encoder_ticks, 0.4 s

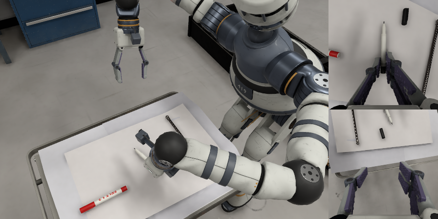R joints 158 55 68 112 -60 -71 151, 422 -167 919, 20 35 -92, 97 -17 14, 72. L joints 116 38 100 86 107 84 -25, 487 110 818, -4 -40 -92, -95 -27 16, 12. Torso joints 354. Camera 673 487 1512, -33 -59 -74, -87 50 -1
3846,2678,2826,3321,1360,1235,3768,72,3366,2482,3183,3021,3265,3003,1767,12,354

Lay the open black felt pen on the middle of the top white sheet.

3846,2677,2827,3320,1361,1235,3766,72,3366,2482,3183,3022,3265,3002,1767,22,354
